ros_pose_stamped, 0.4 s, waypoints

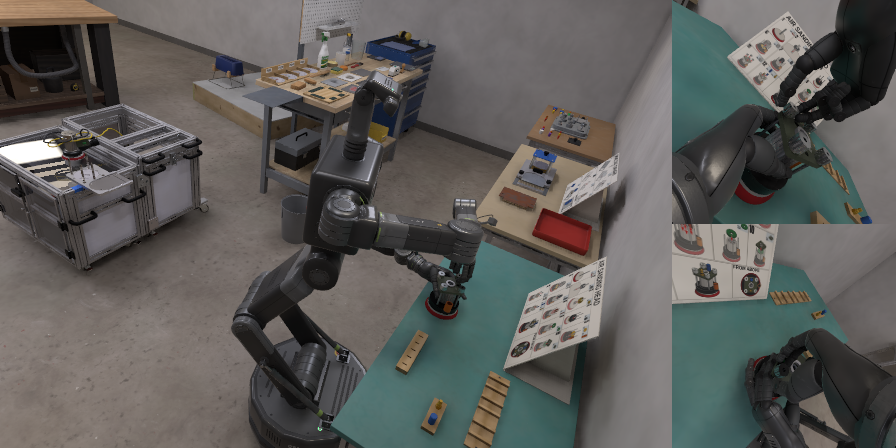R 411 53 947, 0 0 -100, 25 -97 0, 25, tips 15 27 124, 24 67 125, 6 67 125, -10 40 62, -22 40 56. L 388 16 895, 33 -94 -9, -94 -33 2, 54, tips 0 -13 126, 28 -87 128, 3 -78 132, -13 -118 118, -30 -109 99. Base. Camera 105 -1127 1840, -9 82 -56, 97 21 14
right_pose: {position: {x: 0.4111, y: 0.0530, z: 0.9467}, orientation: {x: 0.992, y: 0.127, z: 0.000, w: 0.001}}
right_gripper: {position: 0.0254}
right_thumb: {thumb_x: 0.0151, thumb_y: 0.0266, thumb_z: 0.1240}
right_index: {index_x: 0.0237, index_y: 0.0672, index_z: 0.1254}
right_middle: {middle_x: 0.0057, middle_y: 0.0667, middle_z: 0.1247}
right_ring: {ring_x: -0.0099, ring_y: 0.0402, ring_z: 0.0618}
right_little: {little_x: -0.0217, little_y: 0.0400, little_z: 0.0555}
left_pose: {position: {x: 0.3875, y: 0.0161, z: 0.8951}, orientation: {x: 0.606, y: -0.421, z: 0.547, w: 0.395}}
left_gripper: {position: 0.0544}
left_thumb: {thumb_x: 0.0000, thumb_y: -0.0126, thumb_z: 0.1257}
left_index: {index_x: 0.0284, index_y: -0.0865, index_z: 0.1282}
left_middle: {middle_x: 0.0025, middle_y: -0.0776, middle_z: 0.1323}
left_ring: {ring_x: -0.0135, ring_y: -0.1179, ring_z: 0.1176}
left_little: {little_x: -0.0304, little_y: -0.1089, little_z: 0.0993}
base: {forward: 0.0000, left: 0.0000, turn_left: 0.000}

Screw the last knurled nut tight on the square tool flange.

right_pose: {position: {x: 0.4102, y: 0.0520, z: 0.9468}, orientation: {x: 0.845, y: 0.535, z: -0.001, w: -0.003}}
right_gripper: {position: 0.0256}
right_thumb: {thumb_x: 0.0144, thumb_y: 0.0269, thumb_z: 0.1240}
right_index: {index_x: 0.0234, index_y: 0.0671, index_z: 0.1254}
right_middle: {middle_x: 0.0067, middle_y: 0.0677, middle_z: 0.1257}
right_ring: {ring_x: -0.0098, ring_y: 0.0401, ring_z: 0.0644}
right_little: {little_x: -0.0209, little_y: 0.0390, little_z: 0.0595}
left_pose: {position: {x: 0.3876, y: 0.0158, z: 0.8956}, orientation: {x: 0.602, y: -0.426, z: 0.551, w: 0.391}}
left_gripper: {position: 0.0394}
left_thumb: {thumb_x: 0.0008, thumb_y: -0.0441, thumb_z: 0.1227}
left_index: {index_x: 0.0256, index_y: -0.0656, index_z: 0.1275}
left_middle: {middle_x: 0.0028, middle_y: -0.0657, middle_z: 0.1296}
left_ring: {ring_x: -0.0135, ring_y: -0.1174, ring_z: 0.1180}
left_little: {little_x: -0.0311, little_y: -0.1104, little_z: 0.0982}
base: {forward: 0.0001, left: 0.0000, turn_left: 0.000}
